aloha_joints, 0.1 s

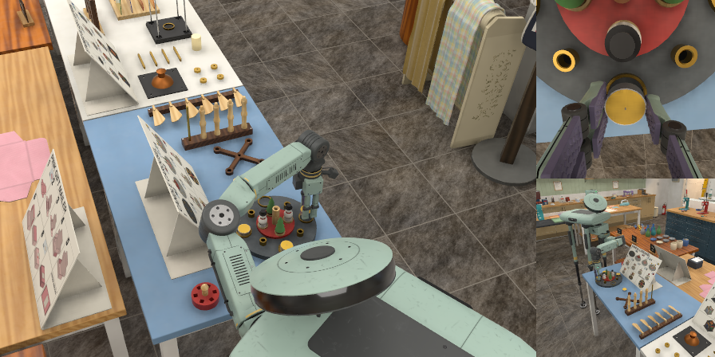R joints 21 108 91 78 72 93 27, 508 -516 64, 0 1 -100, 81 -58 -1, 36. Torso joints 617. Base. Camera -175 586 1430, 43 -57 -70, -78 -62 2
[0.373, 1.880, 1.595, 1.354, 1.258, 1.621, 0.464, 0.30, 0.617, 0.000, 0.000, 0.000]

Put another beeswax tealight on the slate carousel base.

[0.367, 1.869, 1.601, 1.368, 1.270, 1.600, 0.451, 0.25, 0.617, 0.000, 0.000, 0.000]
